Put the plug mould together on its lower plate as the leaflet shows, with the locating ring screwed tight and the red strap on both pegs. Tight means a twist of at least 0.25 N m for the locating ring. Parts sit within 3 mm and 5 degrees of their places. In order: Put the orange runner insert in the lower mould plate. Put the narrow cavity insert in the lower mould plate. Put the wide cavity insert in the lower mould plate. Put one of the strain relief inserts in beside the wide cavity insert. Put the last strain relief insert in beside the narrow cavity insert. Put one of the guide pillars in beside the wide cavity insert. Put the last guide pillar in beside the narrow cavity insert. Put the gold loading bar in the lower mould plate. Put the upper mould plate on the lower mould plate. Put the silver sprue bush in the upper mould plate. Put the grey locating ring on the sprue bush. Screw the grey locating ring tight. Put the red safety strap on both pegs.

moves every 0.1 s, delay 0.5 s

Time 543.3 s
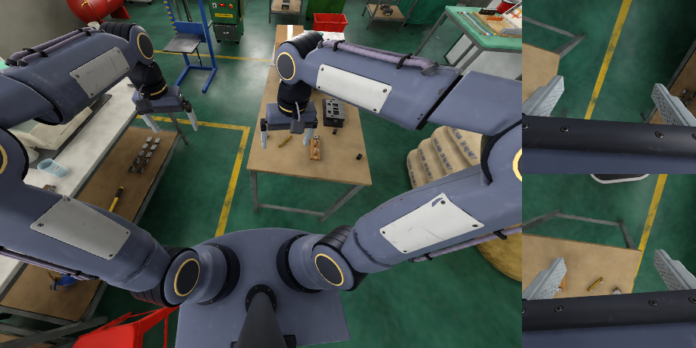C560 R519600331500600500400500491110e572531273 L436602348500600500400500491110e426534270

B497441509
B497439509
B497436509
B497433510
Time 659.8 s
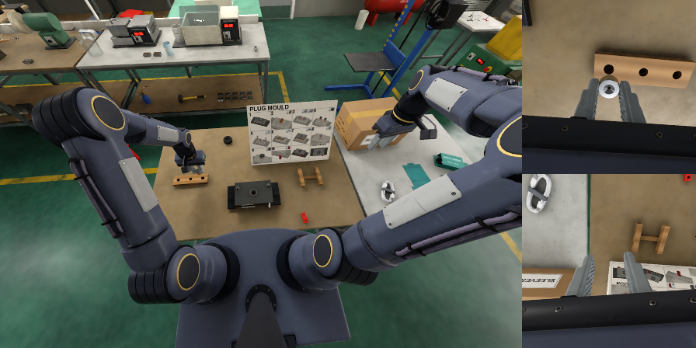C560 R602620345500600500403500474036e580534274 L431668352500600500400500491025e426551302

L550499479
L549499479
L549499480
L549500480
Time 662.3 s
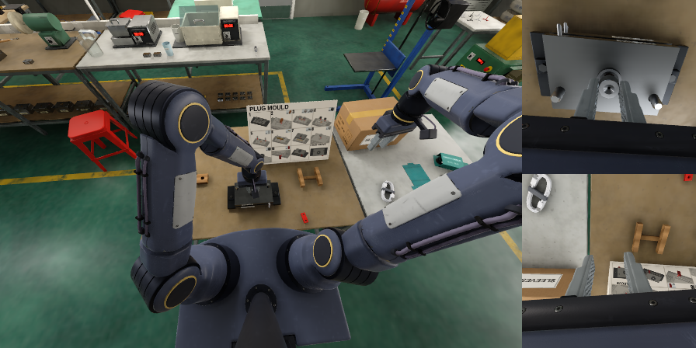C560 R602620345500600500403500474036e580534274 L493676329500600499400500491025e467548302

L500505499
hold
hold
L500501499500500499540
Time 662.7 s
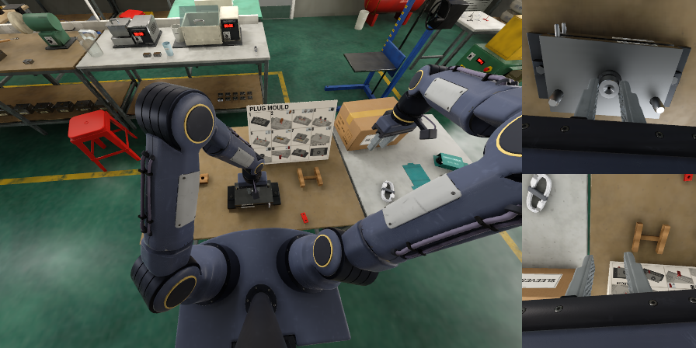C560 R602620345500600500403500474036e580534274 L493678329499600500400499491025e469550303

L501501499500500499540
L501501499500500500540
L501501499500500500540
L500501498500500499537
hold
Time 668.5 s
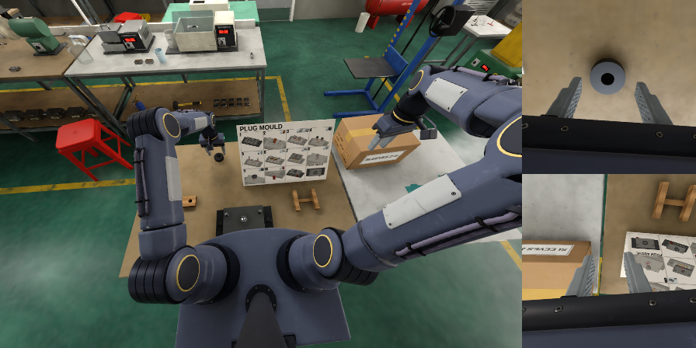C560 R602620345500600500403500474036e580534274 L444687387500600499400500492066e436580325

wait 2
L501508499
L501517499
L501519499
L500515500
L500508499
L500502499501500500500
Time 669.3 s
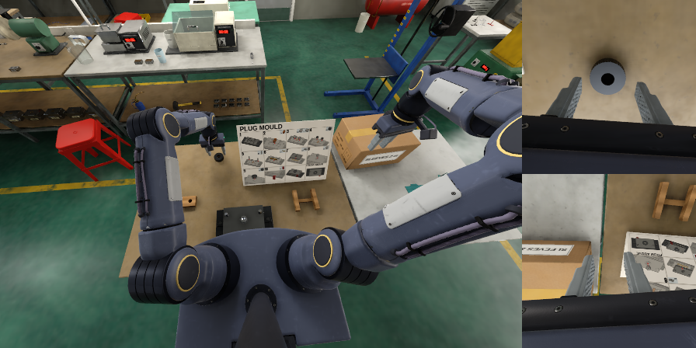C560 R602620345500600500403500474036e580534274 L444688387500600500400500492066e437580326

hold
hold
L499499499500500500475
hold
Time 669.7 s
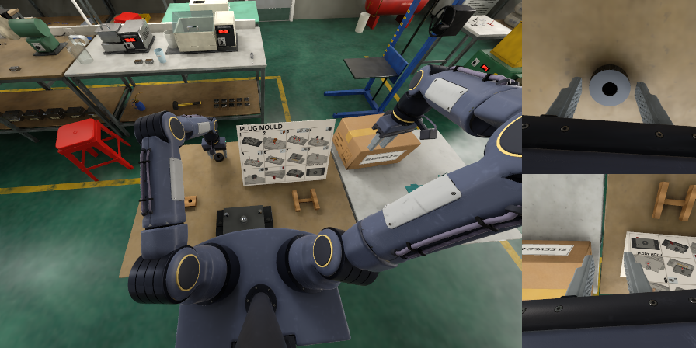C560 R602620345500600500403500474036e580534274 L444695387500600500400500491066e437585328

hold
hold
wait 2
L500497499
L501485499500498500500
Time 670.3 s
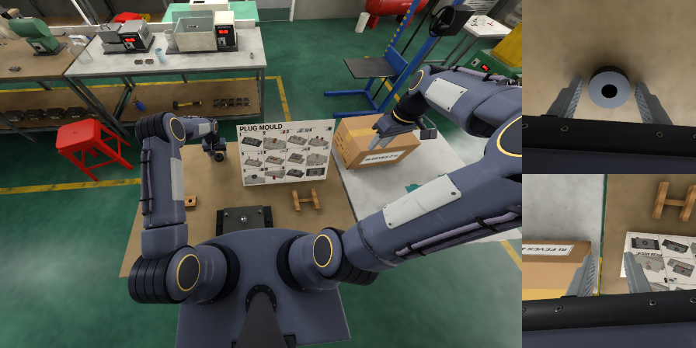C560 R602620345500600500403500474036e580534274 L444695387500600500400500492062e437585328

L502470498500494500500
L506457494500483500500
L510452491500471500500
L513451490500466500500
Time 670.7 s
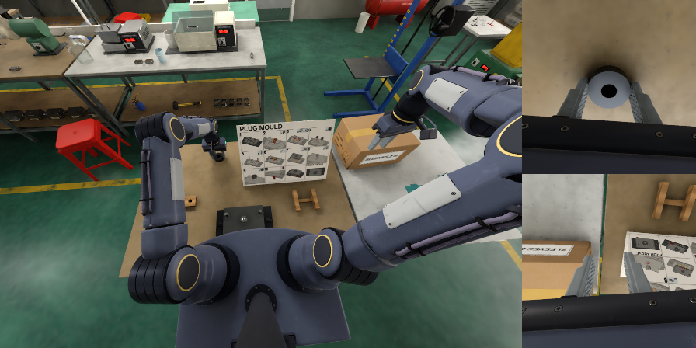C560 R602620345500600500403500474036e580534274 L444695387500600500400500492050e437585327

L514451490500463500500
L514452491500463500500
L513455490500464500500
L512455490500463500500
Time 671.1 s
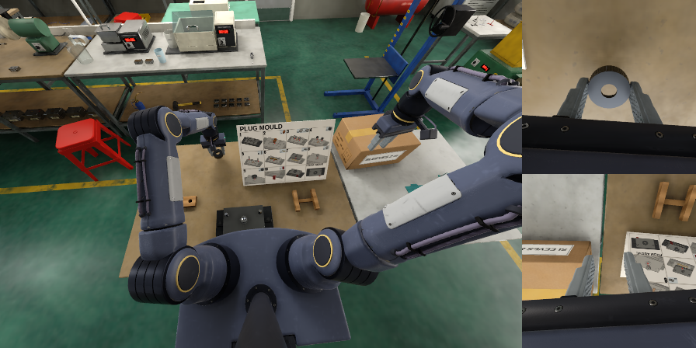C560 R602620345500600500403500474036e580534274 L447679385500600500406500467050e440572322

L512455489500464500500
L509463491500471500500
L506473494500478500500
L503485496500488500500
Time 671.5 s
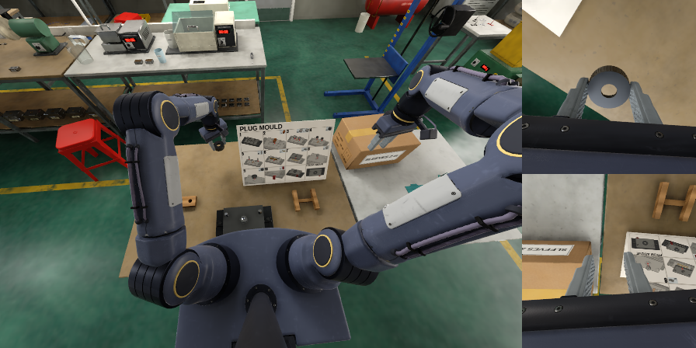C560 R602620345500600500403500474036e580534274 L453658381500600501438500422050e447558314

hold
hold
hold
hold
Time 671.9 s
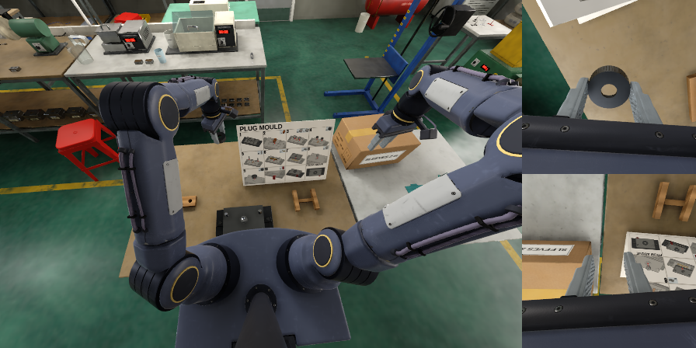C560 R602620345500600500403500474036e580534274 L457643378499600501475500403050e452550306

hold
L499499499 B494499500
B484497500
B473495500
B462494500
B453493500
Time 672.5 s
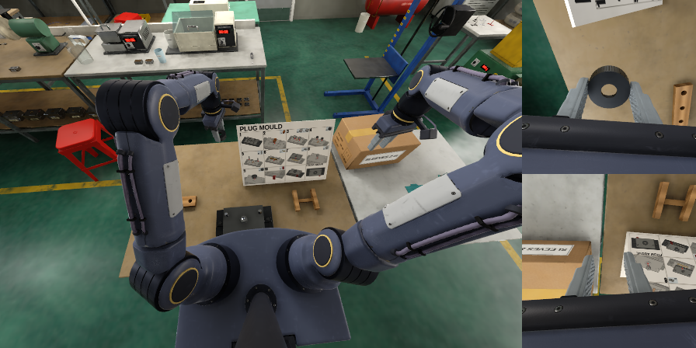C560 R602620345500600500403500474036e580534274 L458641377499600501481500402050e453550306

B447491500
B442490499
B437490499
B436490500
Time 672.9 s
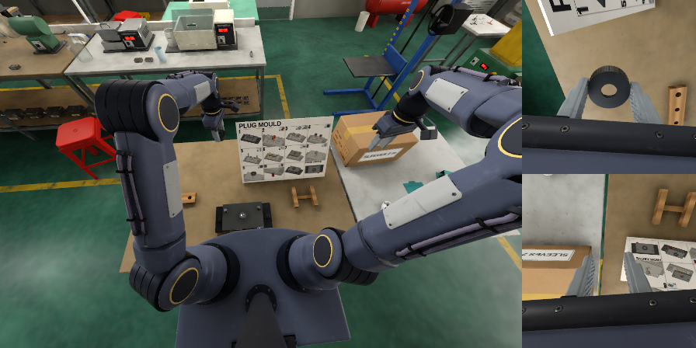C561 R602620344500600500403500474036e581534270 L458641377499600500481500402050e453549302

B436489500
B441490499
B444491499
B453492500
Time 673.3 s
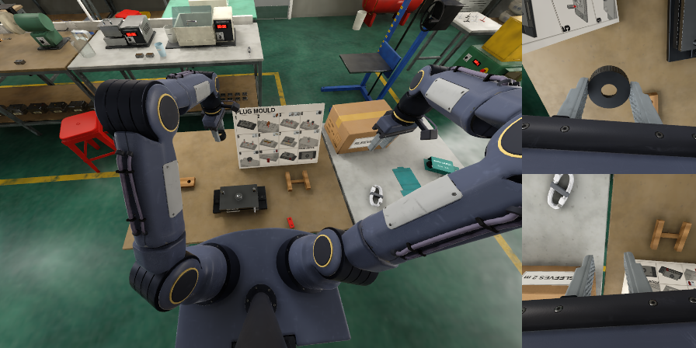C560 R602620344500600500403500474036e581534270 L458641377499600500481500402050e454550302

B461493500
B472496500
B483498500
B493499500
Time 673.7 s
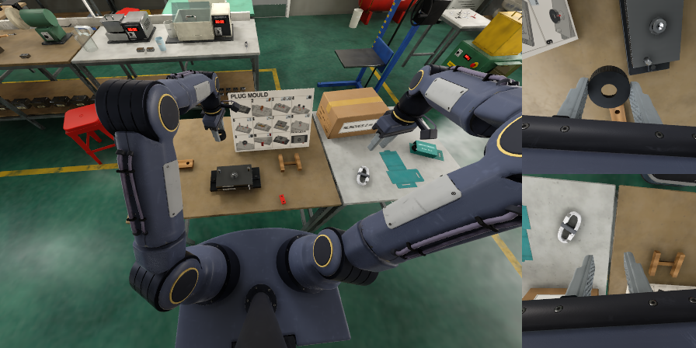C560 R602620345500600500403500474036e580534275 L458641378499600501481500402050e452550307

hold
hold
hold
hold
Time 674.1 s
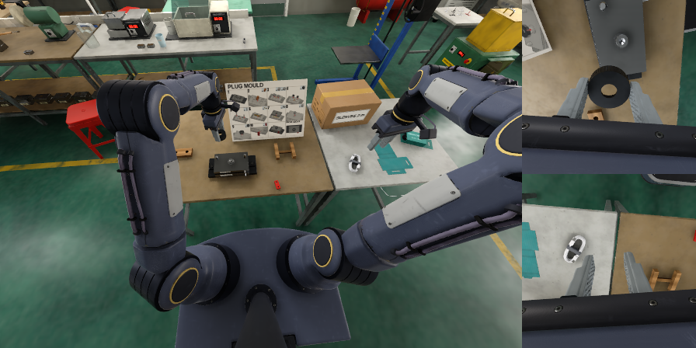C560 R602620345500600500403500474036e580535275 L458641378499600501481501402050e453550307

L503512496500490500500
L506529494500479500500
L509542492500471500500
L511547491501467499500
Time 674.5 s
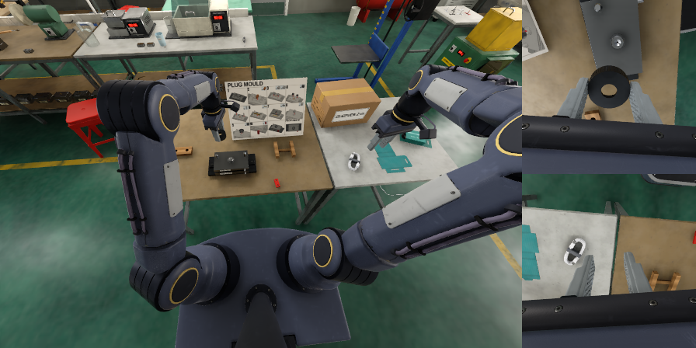C560 R602620345500600500403500474036e580534274 L458641378499600500481500402050e453550306

R499499499 L511547490501469499500
L508544491500473500500
L504533495500485500500
L501521498500495500500
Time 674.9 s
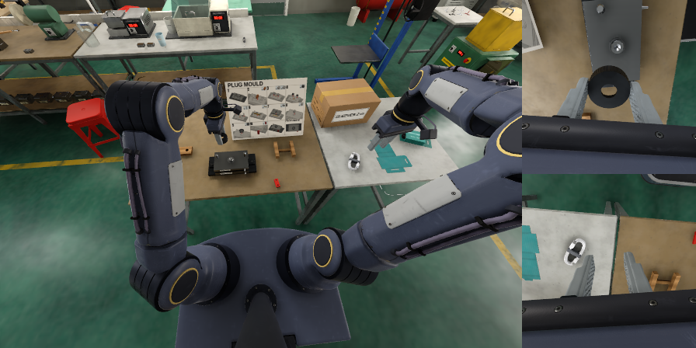C560 R602620345500600500403500474036e580534274 L460653376499600500509500400050e457553309

L499509499
hold
hold
hold
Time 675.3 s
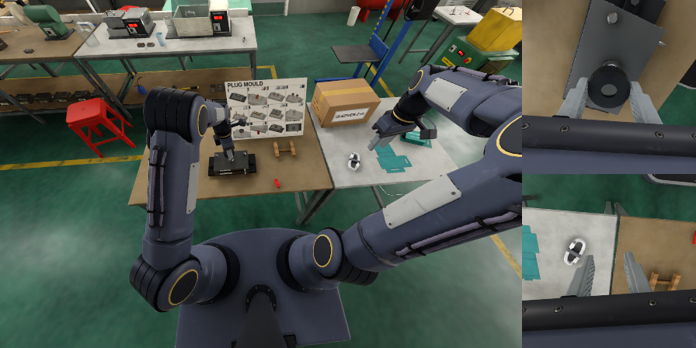C560 R602620345500600500403500474036e580534274 L464672373500600500546500411050e464561314

hold
L498503498
L498506498
L499506498
L499504499
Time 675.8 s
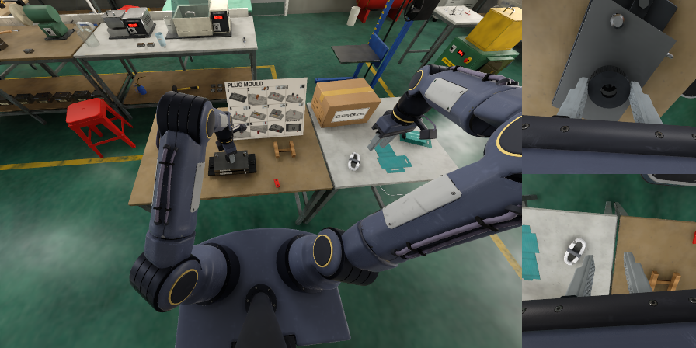C560 R602620345500600500403500474036e580534274 L464675373500600500546500411050e465562315

L499503499
L499503499500504500500
L499502498500523500500
L499501498500544500500
L499501499500554500500
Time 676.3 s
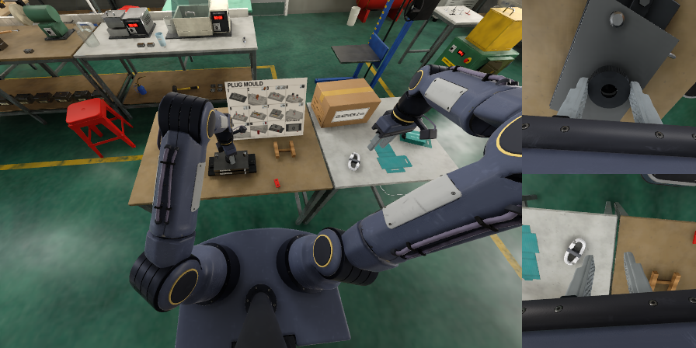C560 R602620345500600500403500474036e580534274 L464678372499600500546500411050e465564316

L499501499500556500500
L499501499500556499500
L499501499500556499500
L499501499500555500500
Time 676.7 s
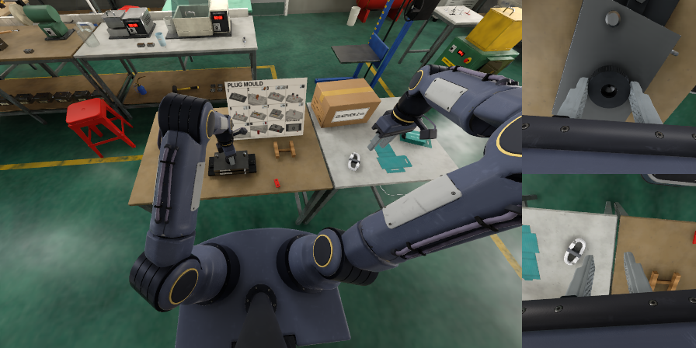C560 R602620345500600500403500474036e580534274 L464679373499600500524500403050e461564317

L499501499500554500500
L499501499500556500500
L499501499500555500500
L499501499500557500500
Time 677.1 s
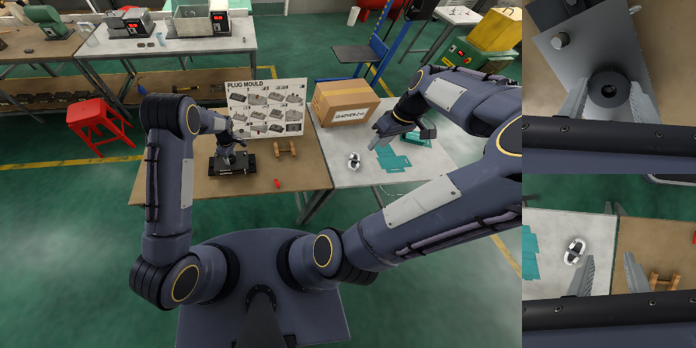C560 R602620345500600500403500474036e580534274 L464679373500600500442500418050e452564318

L499501499500555500500
L499501499500554500500
L499501499500556500500
L499501499500556500500
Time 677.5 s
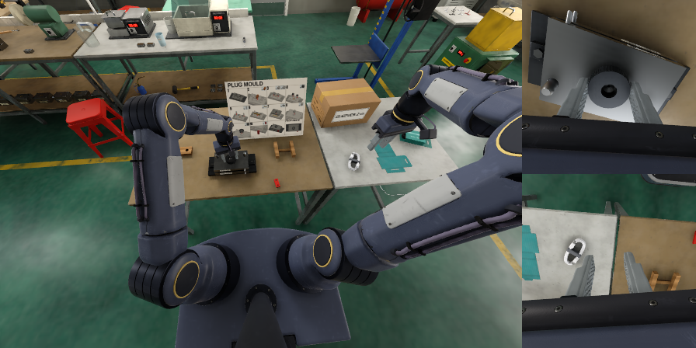C560 R602620345500600500403500474036e580534274 L464679373500600500400500499050e444566319

L499501499500556500500
L499500499500556500500
L499500499500556500500e482513502
L499500499500555500500
